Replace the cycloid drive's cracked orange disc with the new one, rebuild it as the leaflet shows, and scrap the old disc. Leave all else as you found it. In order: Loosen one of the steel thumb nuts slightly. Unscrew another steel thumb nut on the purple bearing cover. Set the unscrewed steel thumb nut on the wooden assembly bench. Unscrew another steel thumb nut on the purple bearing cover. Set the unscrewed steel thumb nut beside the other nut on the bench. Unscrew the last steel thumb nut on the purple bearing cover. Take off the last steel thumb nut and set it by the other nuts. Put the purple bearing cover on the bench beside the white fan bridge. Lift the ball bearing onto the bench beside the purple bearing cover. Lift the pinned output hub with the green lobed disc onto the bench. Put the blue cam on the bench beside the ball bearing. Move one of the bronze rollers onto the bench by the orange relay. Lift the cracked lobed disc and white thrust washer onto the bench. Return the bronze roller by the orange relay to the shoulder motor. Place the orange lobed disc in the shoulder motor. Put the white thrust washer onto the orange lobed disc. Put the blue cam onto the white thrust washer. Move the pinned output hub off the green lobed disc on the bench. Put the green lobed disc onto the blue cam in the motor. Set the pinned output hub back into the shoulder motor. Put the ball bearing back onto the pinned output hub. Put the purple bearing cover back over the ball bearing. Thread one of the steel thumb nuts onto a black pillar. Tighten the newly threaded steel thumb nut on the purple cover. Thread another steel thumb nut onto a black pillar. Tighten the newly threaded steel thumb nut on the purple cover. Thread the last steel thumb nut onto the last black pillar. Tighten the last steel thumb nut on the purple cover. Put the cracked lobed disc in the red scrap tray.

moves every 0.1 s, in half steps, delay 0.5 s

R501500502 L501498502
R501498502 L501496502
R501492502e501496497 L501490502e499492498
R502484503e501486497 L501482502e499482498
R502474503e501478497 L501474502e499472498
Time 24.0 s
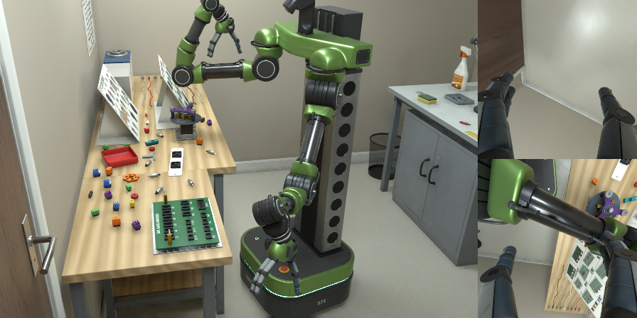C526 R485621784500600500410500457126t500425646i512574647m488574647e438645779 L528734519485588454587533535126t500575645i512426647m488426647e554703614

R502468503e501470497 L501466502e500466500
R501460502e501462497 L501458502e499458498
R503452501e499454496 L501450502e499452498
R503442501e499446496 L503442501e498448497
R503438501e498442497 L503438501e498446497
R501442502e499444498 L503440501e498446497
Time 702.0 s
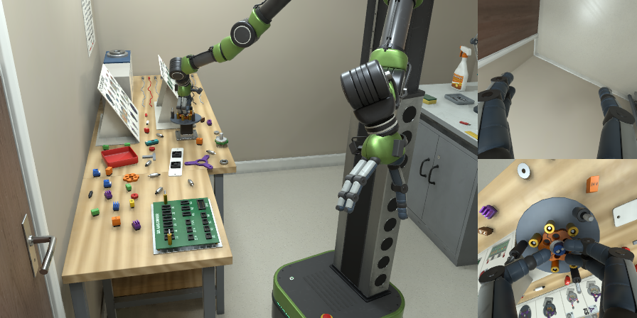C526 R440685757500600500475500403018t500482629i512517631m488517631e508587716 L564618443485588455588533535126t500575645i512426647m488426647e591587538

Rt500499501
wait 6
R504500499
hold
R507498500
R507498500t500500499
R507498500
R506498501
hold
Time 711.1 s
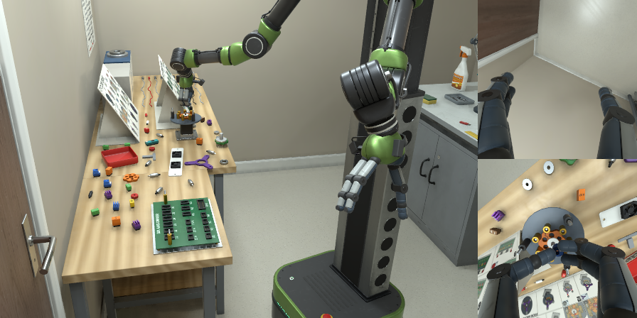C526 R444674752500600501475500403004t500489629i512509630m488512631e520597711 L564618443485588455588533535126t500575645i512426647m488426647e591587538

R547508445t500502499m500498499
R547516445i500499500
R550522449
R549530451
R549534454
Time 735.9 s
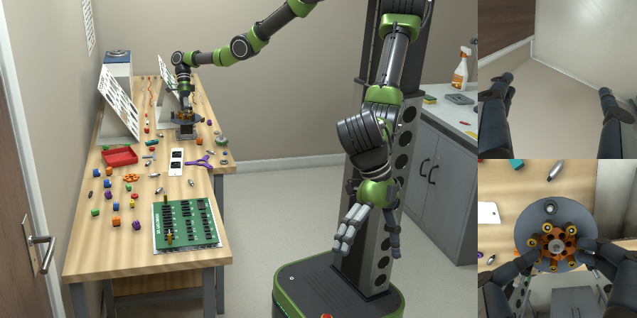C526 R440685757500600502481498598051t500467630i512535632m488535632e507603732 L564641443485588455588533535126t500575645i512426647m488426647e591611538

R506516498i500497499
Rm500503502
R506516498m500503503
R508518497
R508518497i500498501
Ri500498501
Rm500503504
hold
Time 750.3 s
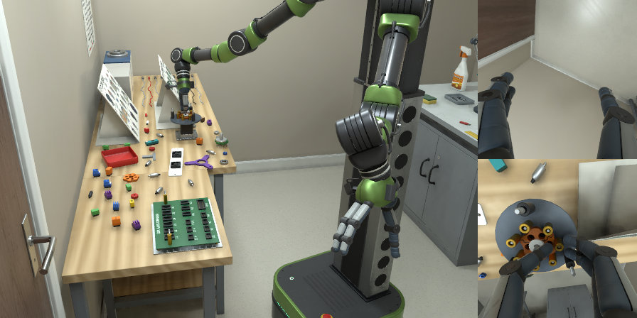C526 R439683765500600507481493598016t500484646i512518647m488518647e505599735 L564641443485588454588533535126t500575645i512426647m488426647e591611538

Rt500499500
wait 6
R502500499
R500500500
hold
R500500500t500499501
hold
hold
hold
hold
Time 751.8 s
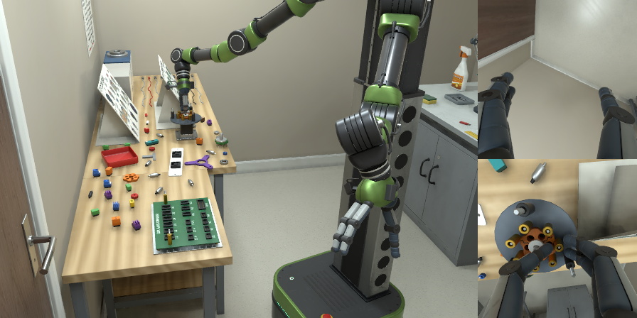C526 R438684765499600507481493598016t500484645i512518647m488518647e505599736 L564641443485588454588533535126t500575645i512426647m488426647e591611538

Rt500498500
hold
hold
Rt500498500
hold
hold
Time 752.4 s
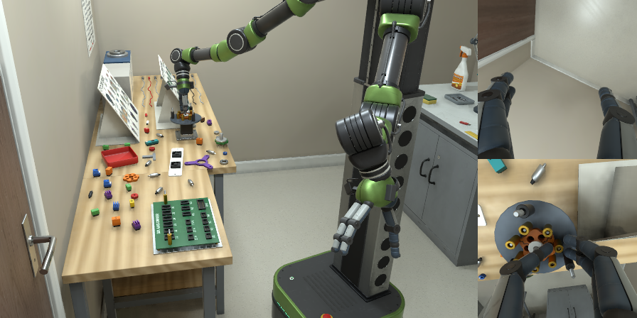C526 R438684765499600507481493598016t500485646i512518647m488518647e504598736 L564641443485588455588533535126t500575645i512426647m488426647e591611538

Rt500499501
Rt500500501
Rt500501501
Rt500502500i500498500m500498500
Rt500502500
hold
Rt500502500i500498500m500498500
hold
Rt500503500i500498500m500498500
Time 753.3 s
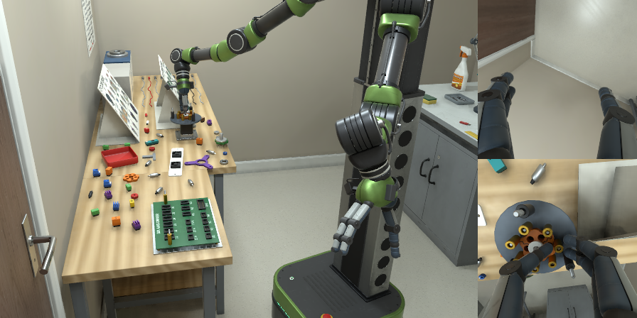C526 R438684765499600507481493598016t500485646i512518647m488518647e504598736 L564641443485588455588533535126t500575645i512426647m488426647e591611538

Rt500503500m500498500
Ri500498500m500498500
Rt500504499i500498500m500498500
Rt500504499i500498500m500498500
Rt500505498i500498500m500497500
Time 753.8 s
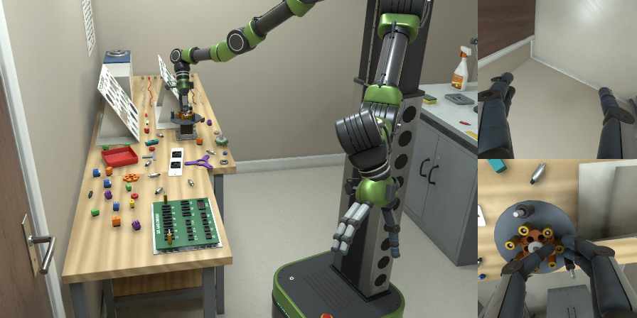C526 R438684765499600507481493598011t500487646i512515647m488515647e504598736 L564641443485588454588533535126t500575645i512426647m488426647e591611538

Rt500505498i500497500
hold
Rt500505498i500497499
Ri500497499
Ri500497499m500498499
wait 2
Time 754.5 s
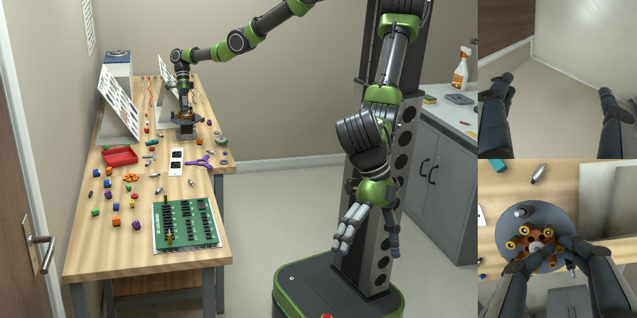C526 R438684765499600507481493598005t500490646i512511647m488513647e504598736 L564641443485588455588533535126t500575645i512426647m488426647e591611538

hold
hold
hold
hold
hold
hold
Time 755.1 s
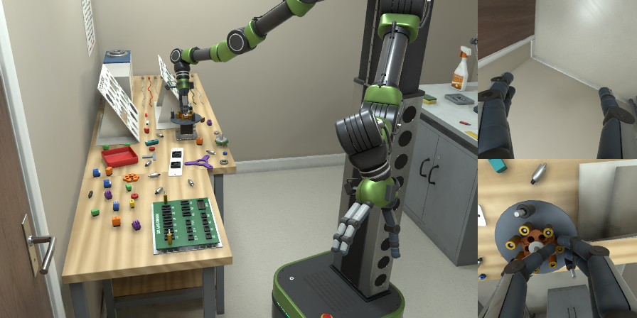C526 R438684765499600507481493598004t500490646i512509646m488513647e504598736 L564641443485588455588533535126t500575645i512426647m488426647e591611538

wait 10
R503496501
hold
R503492501
R503490501
R503488501
R503486501
R503486501
R503486501
R503490501
R503492501
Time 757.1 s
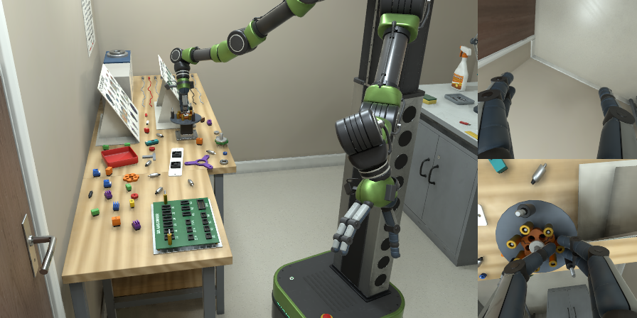C526 R438683765499600507481493598004t500490646i512509646m488513647e505599735 L564641443485588455588533535126t500575645i512426647m488426647e591611538

hold
hold
hold
hold
hold
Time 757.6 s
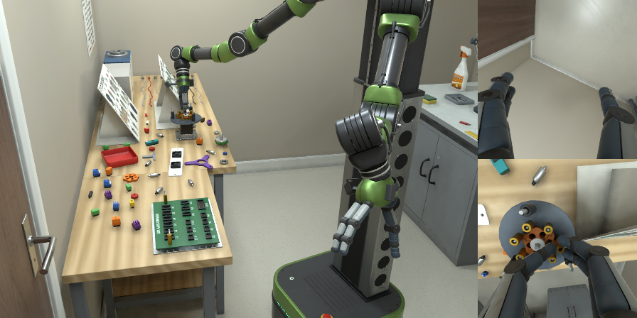C526 R438681765499600507481493598004t500490645i512509646m488513647e506600735 L564641443485588455588533535126t500575645i512426647m488426647e591611538

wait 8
R503496501
R503494501
R503490501
R504488499
R503486498
R503486498
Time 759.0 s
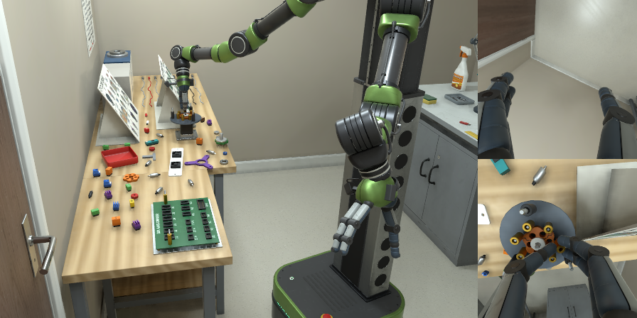C526 R438680765499600507481493598003t500491645i512509646m488513647e506601735 L564641443485588455588533535126t500575645i512426647m488426647e591611538

R503486498i500497499
R503488498i500496499
R503490498
R502492499i500496498
R503494501i500496498
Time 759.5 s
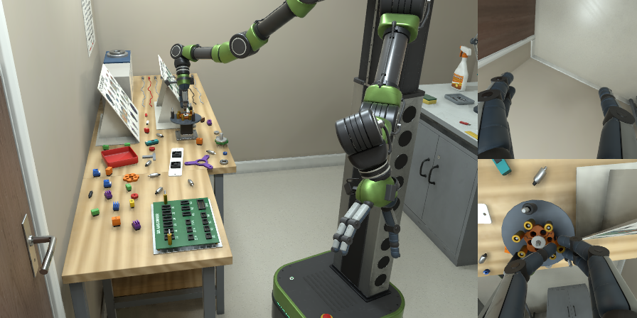C526 R438678765499600507481493598003t500491645i512509646m488513647e507602734 L564641443485588454588533535126t500575645i512426647m488426647e591611538

hold
hold
hold
hold
hold
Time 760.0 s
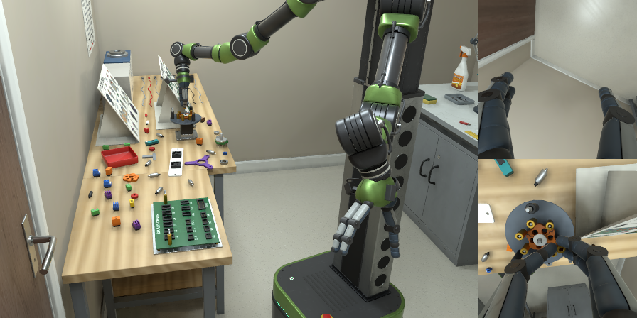C526 R438676765499600507481493598002t500491645i512506645m488514647e508603734 L564641443485588455588533535126t500575645i512426647m488426647e591611538

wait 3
R502498496
R503498493500502500500
R503498486500504500500
R504498481500506500500
R506496474501506502500
R507496468500508500500
R509496460500510500500
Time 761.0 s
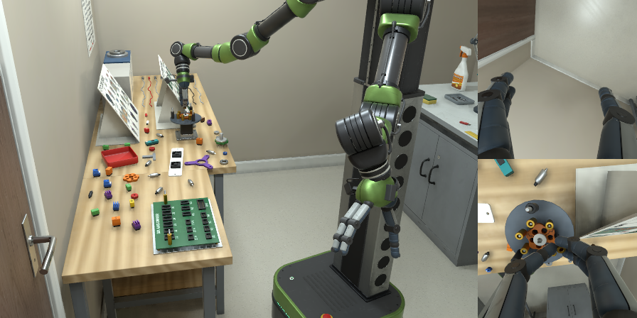C526 R438676765499600507481493598001t500491645i512505645m488514647e508603734 L564641443485588454588533535126t500575645i512426647m488426647e591611538

R508496455500512500500
R510498452500512500500
R511500449498512501500
R511500446498510501500
R510498447
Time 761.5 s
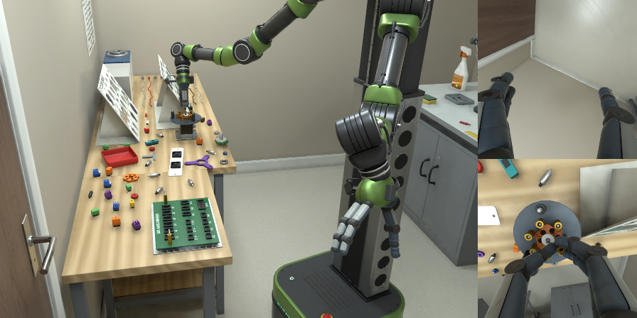C526 R439676760500600507485493599001t500491645i512505645m488514647e511607730 L564641443485588454588533535126t500575645i512426647m488426647e591611538

R511498449500506500500
R509500450
R511502449497504499500
R509500450
R511502449497504499500
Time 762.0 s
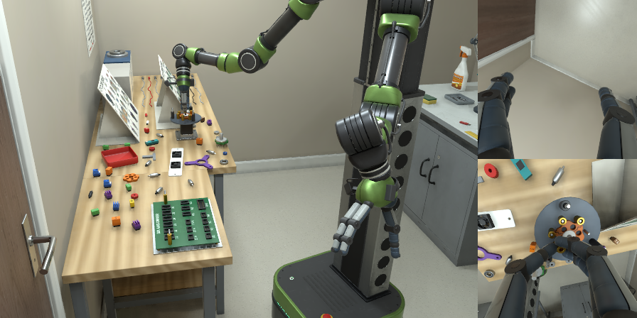C526 R440676749500600507494493600001t500491645i512505645m488514647e516615723 L564641443485588455588533535126t500575645i512426647m488426647e591611538

R509502450
R509508453
R506510457498502501500
R507518464
R506522469500502500500
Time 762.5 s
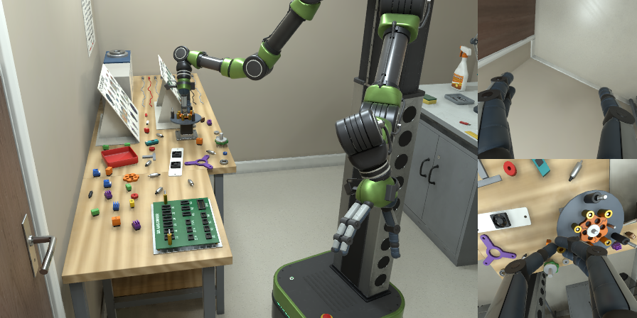C526 R442676737500600506497494600001t500491645i512505645m488514647e521620717 L564641443485588455588533535126t500575645i512426647m488426647e591611538

R506530477502500499500
R506536481502498496500
R505542487504498495500
R503546491505498497500
R502550492505496497500
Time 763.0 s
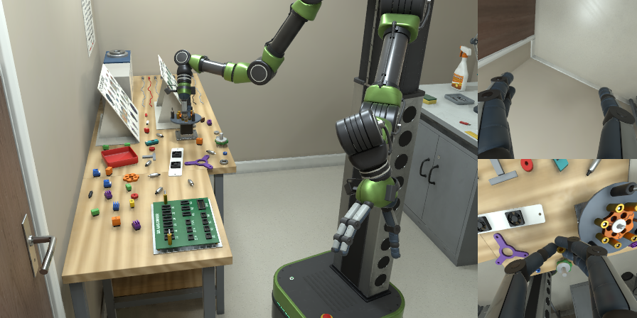C526 R444678727500600505499495600001t500491645i512505645m488514647e524623712 L564641443485588455588533535126t500575645i512426647m488426647e591611538

R502550492503496498500
R500548493503496498500
R503546493503498498500
R503542493503498498500
R503536493
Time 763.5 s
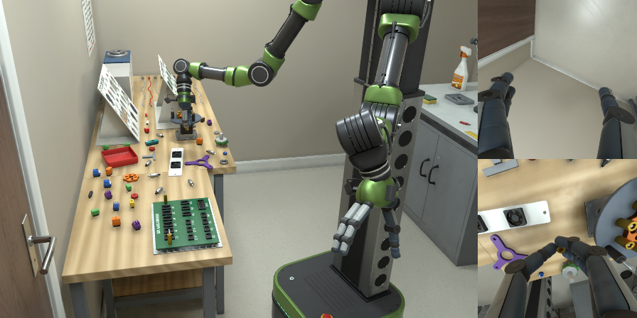C526 R444687722503600508499492600001t500491645i512505645m488514647e525623710 L564641443485588455588533535126t500575645i512426647m488426647e591611538

R501530494502498499500
R502524496502498499500
R502518499
R503512501
hold
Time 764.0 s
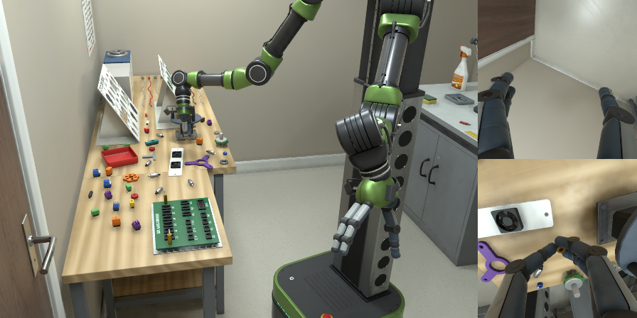C526 R444698721505599511496490599001t500491645i512505645m488514647e522622709 L564641443485588455588533535126t500575645i512426647m488426647e591611538

hold
hold
hold
hold
hold
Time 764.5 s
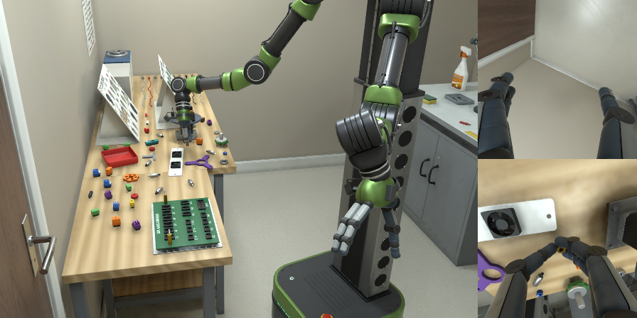C526 R444704720506599512495488599001t500491645i512505645m488514647e520621709 L564641443485588455588533535126t500575645i512426647m488426647e591611538

hold
hold
hold
R501500502502500499500
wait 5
R503498501
hold
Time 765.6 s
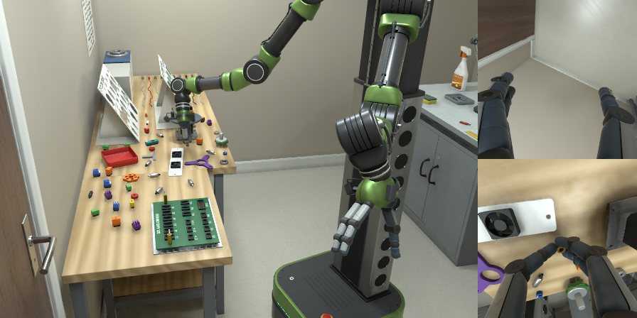C526 R444704720507599513495488599001t500491645i512505645m488514647e520621709 L564641443485588455588533535126t500575645i512426647m488426647e591611538

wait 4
R501500502
R501504502
R500506500
R500508500
R500510500
R501510502
R501508502
R503506501
hold
R503500501
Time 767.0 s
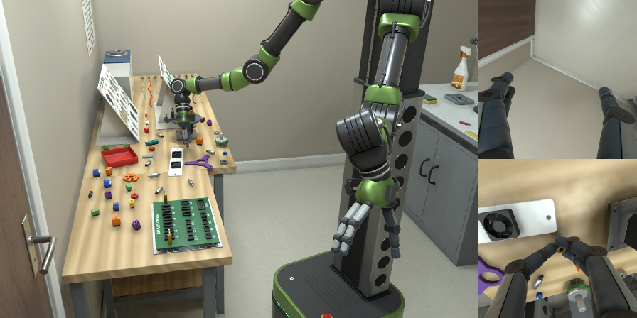C526 R444705720507599513495488599001t500491645i512505645m488514647e519620709 L564641443485588455588533535126t500575645i512426647m488426647e591611538

hold
hold
hold
hold
hold
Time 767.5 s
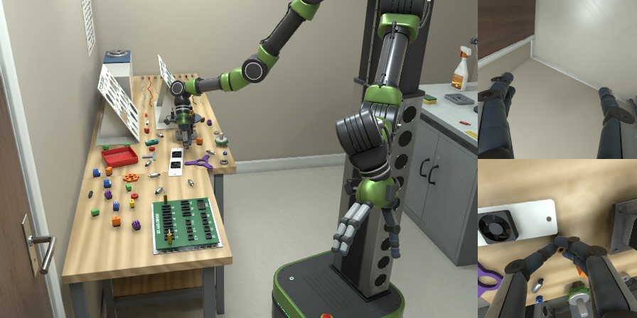C526 R444707720507599513495488599001t500491645i512505645m488514647e518620709 L564641443485588455588533535126t500575645i512426647m488426647e591611538

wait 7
Rt500498500i500502500m500502500
hold
hold
Rt500498500i500502500m500502500
hold
Rm500502500
Rt500498500i500502500
hold
hold
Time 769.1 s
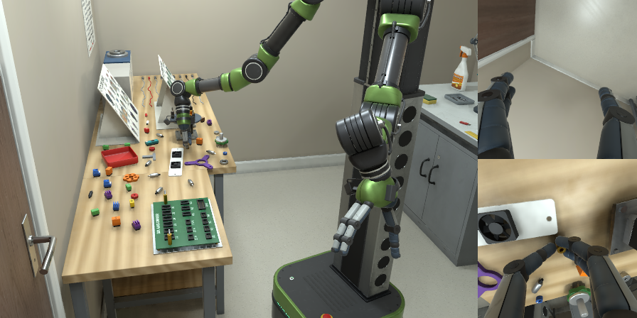C526 R444707720507599513495488599004t500490645i512506644m488516648e518620709 L564641443485588455588533535126t500575645i512426647m488426647e591611538

hold
hold
hold
hold
hold
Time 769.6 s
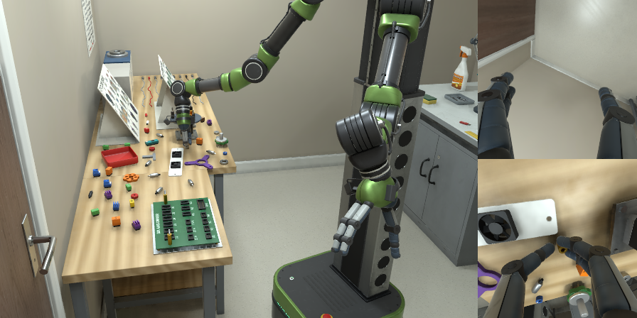C526 R444707720507599513495488599009t500487645i512508644m488518648e518620709 L564641443485588455588533535126t500575645i512426647m488426647e591611538

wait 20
Rt500497500i500502500m500502500
hold
hold
Rt500497500i500502500m500502499
Rt500497500i500503500
Rt500496501i500503501
Ri500504501m500503500
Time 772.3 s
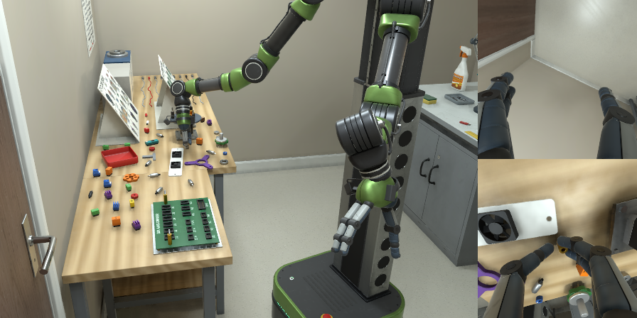C526 R444707720507599513495488599012t500485645i512509644m488520648e518620709 L564641443485588455588533535126t500575645i512426647m488426647e591611538

Rt500499500i500504501m500504501
Rm500504501
Ri500503501m500504501
Ri500503501m500503500
Ri500503501
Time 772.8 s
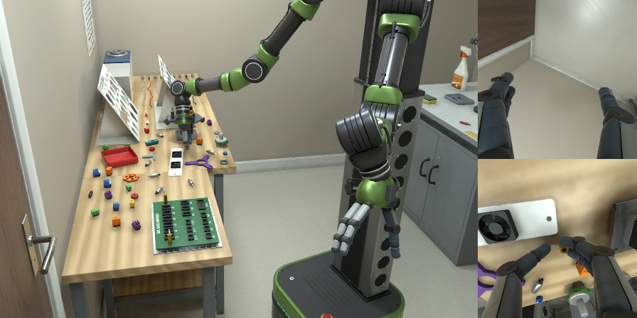C526 R444707720507599513495488599019t500481646i512512644m488522647e518620709 L564641443485588455588533535126t500575645i512426647m488426647e591611538

Ri500503500m500502499
Ri500503500
Ri500503500m500502499
Rt500501500i500503501
Rm500502500
Rm500502500
hold
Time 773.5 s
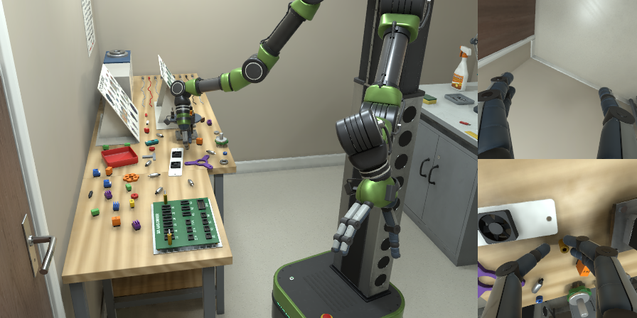C526 R444707720507599513495488599026t500480645i512518646m488528648e518620709 L564641443485588455588533535126t500575645i512426647m488426647e591611538

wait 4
R501496502t500487499i500514497m500509494
R501490502t500479493i500518493m500508493
R501482502m500506494
R503476501t500490494i500507494m500501495
R501468502t500496500i500503500m500500499
R501460502t500503500i500498500m500497499
R499452503498500501500t500501500i500499500m500499500
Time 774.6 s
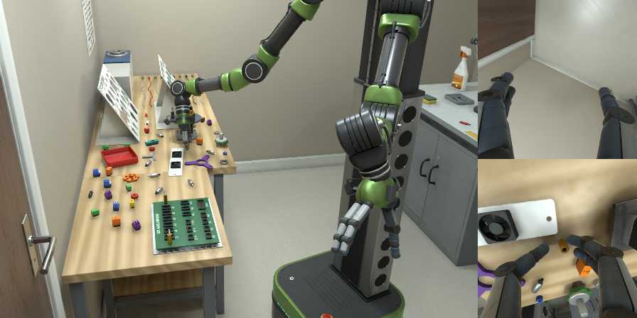C526 R444707720507599513495488599039t500475645i512527645m488534644e518620709 L564641443485588455588533535126t500575645i512426647m488426647e591611538

R502446506497502502500t500505498i500496498m500497499
R502440510492504503500t500507497i500495498m500495499
R501436516491506504500t500508498i500495499m500495499
R501432519489508505500t500496500i500504500m500503500
R500434522489508505500t500493499i500504499m500505499
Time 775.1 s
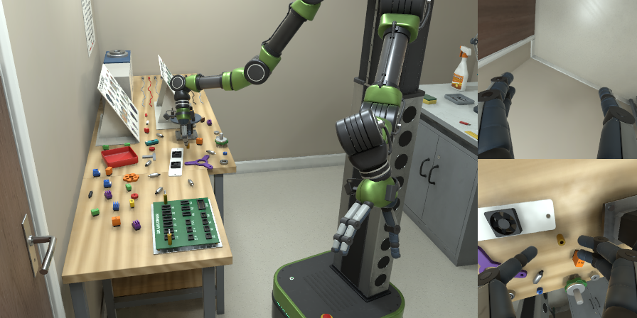C526 R444700720507599513495488599057t500462639i512537640m488536639e520621709 L564641443485588455588533535126t500575645i512426647m488426647e591611538

R501440526487510506500i500504499
R499450530489508505500
R498460540492506503500
R496470547497500502500
R495482557498498501500
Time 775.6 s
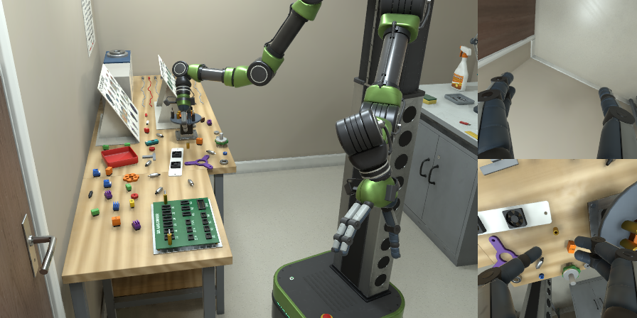C526 R444686722503600506499494600051t500466637i512534638m488534638e524623710 L564641443485588455588533535126t500575645i512426647m488426647e591611538

R494490562
R494496565500498500500
R492496566500496500500
R494498565500494500500
R496498564500492500500
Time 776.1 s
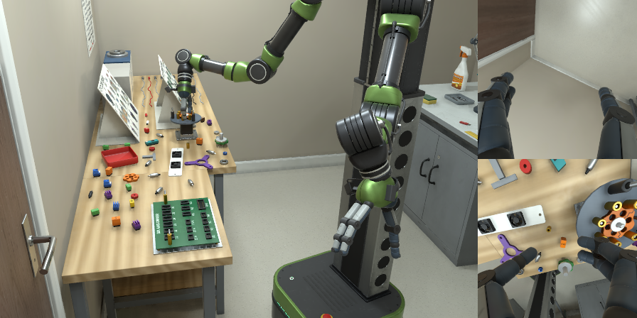C526 R443677730500600500503500600058t500462636i512537637m488537637e524622714 L564641443485588455588533535126t500575645i512426647m488426647e591611538

R495500559500486500500
R495502557500478500500
R495502549502476499500
R497502541502478499500
R498504528500484500500
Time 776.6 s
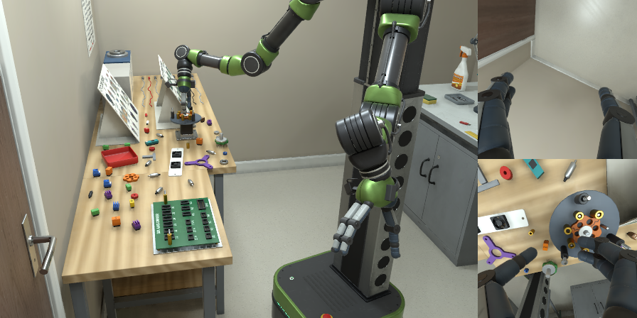C526 R441676745500600500500500600058t500462636i512537637m488537637e518617722 L564641443485588455588533535126t500575645i512426647m488426647e591611538

R499510520500488500500
R501512512
R502510506501498502500
R503506501
hold
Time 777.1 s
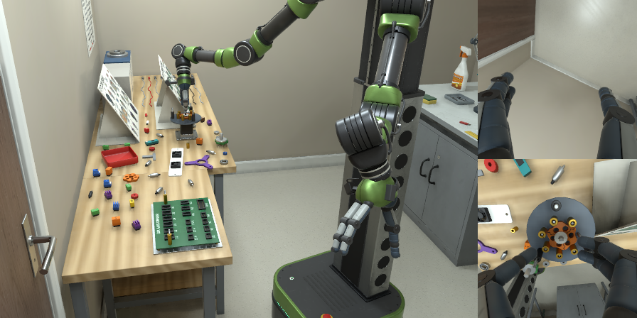C526 R440677756501600500485500599058t500462636i512537637m488537637e511608730 L564641443485588455588533535126t500575645i512426647m488426647e591611538

hold
hold
hold
hold
hold
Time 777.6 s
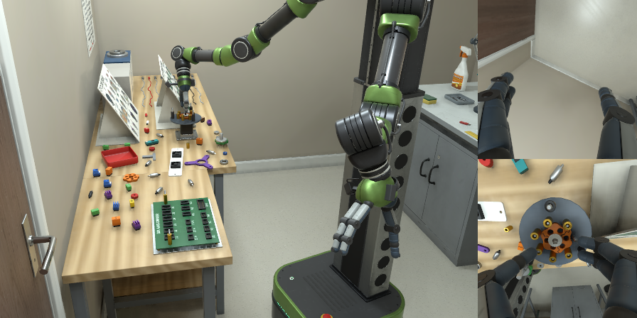C526 R440679758500600500481500598058t500462636i512537637m488537637e509605732 L564641443485588455588533535126t500575645i512426647m488426647e591611538

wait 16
R502500499
R502502499
R502504499500498500500
R502508499
R500510500500496500500
R500512500500496500500
R500512500500496500500
R502512499
R502514499
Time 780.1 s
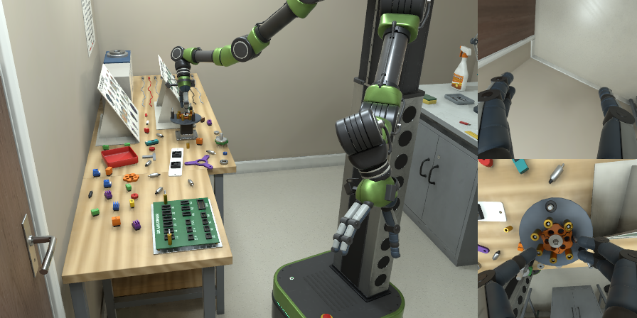C526 R440680758500600500480500598058t500462636i512537637m488537637e509605732 L564641443485588455588533535126t500575645i512426647m488426647e591611538

R502512499
R503512501
R503510501
R503508501
R502506499
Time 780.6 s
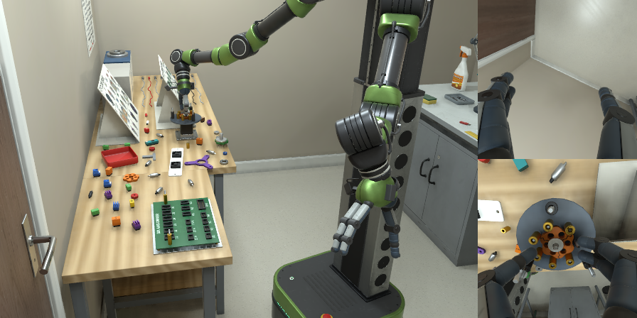C526 R439683758501600500478500598058t500462636i512537637m488537637e507602733 L564641443485588455588533535126t500575645i512426647m488426647e591611538

hold
hold
Rm500499501
hold
hold
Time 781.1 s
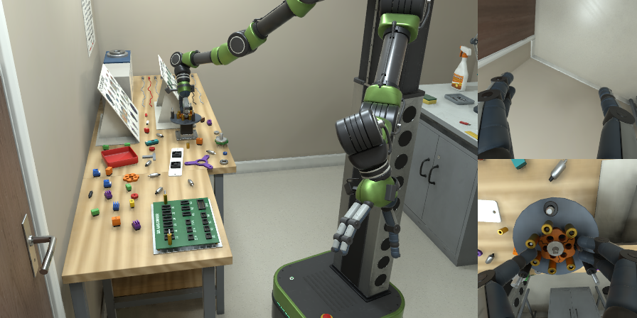C526 R439686758501600500478500598058t500462636i512537637m488537637e505600734 L564641443485588454588533535126t500575645i512426647m488426647e591611538

Rt500500501
hold
hold
Rt500501500m500498500
hold
hold
Rm500498499
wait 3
R502500499
R502502499
R502504499
R502506499t500500499
R502508499
R500506500
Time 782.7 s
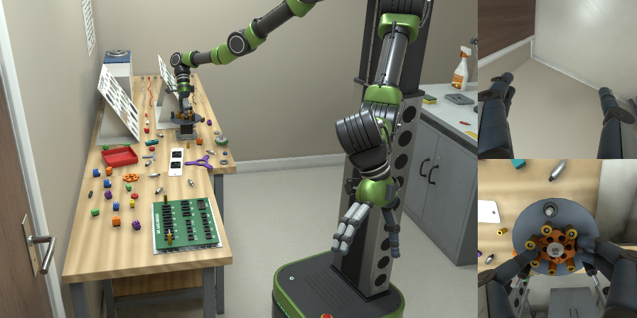C526 R439687758501600500478500598058t500462636i512537637m488537637e505600734 L564641443485588454588533535126t500575645i512426647m488426647e591611538

hold
hold
hold
Rt500501499
R502500499t500504500i500498500m500498500
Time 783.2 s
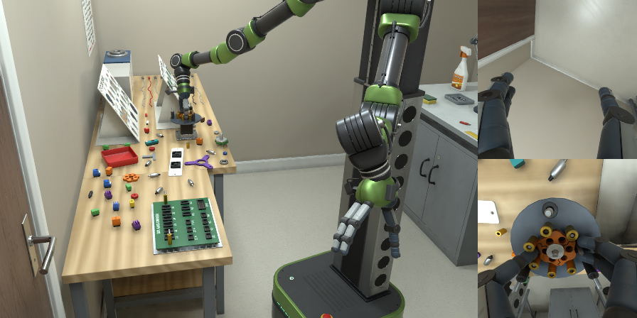C526 R439688758501600500478500598058t500462636i512537637m488537637e504598735 L564641443485588455588533535126t500575645i512426647m488426647e591611538

Rt500505499i500497499m500496499
R502500499t500505499i500497499
R502500499
R502500499
Rt500501499i500499499m500498499
R502502499
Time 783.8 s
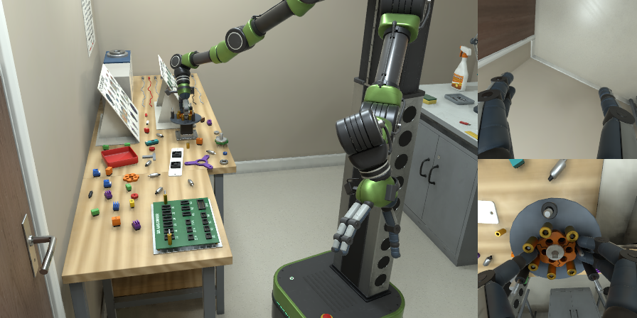C526 R439688758501600500478500598057t500463635i512536637m488536637e503596735 L564641443485588455588533535126t500575645i512426647m488426647e591611538

hold
Rt500502499i500499499m500498499
hold
Rt500501499
hold
